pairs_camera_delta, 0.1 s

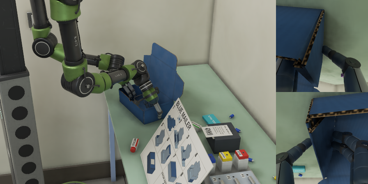R 84 100 1893, 25 75 61, -50 -44 74, 38, tips 0 -28 145, 12 28 146, -12 25 146. L -38 13 2083, 43 75 50, -43 -32 84, 3, tips 0 6 143, 12 -14 146, -12 -14 146. Base. Camera 1043, 0 -87 -48

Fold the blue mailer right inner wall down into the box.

R: position x=+2 y=+4 z=-1 rotation rx=+1.8 ry=+0.6 rz=-1.1 grip=-4 thumb thumb_x=+0 thumb_y=+0 thumb_z=+0 index index_x=+0 index_y=-3 index_z=+0 middle middle_x=+0 middle_y=-4 middle_z=-1 | L: position x=-1 y=+6 z=+3 rotation rx=+0.0 ry=-0.2 rz=+0.5 grip=-3 thumb thumb_x=+0 thumb_y=-19 thumb_z=-10 index index_x=+0 index_y=+20 index_z=-9 middle middle_x=+0 middle_y=+20 middle_z=-9 | base forward=+0 left=+0 turn_left=+0.0
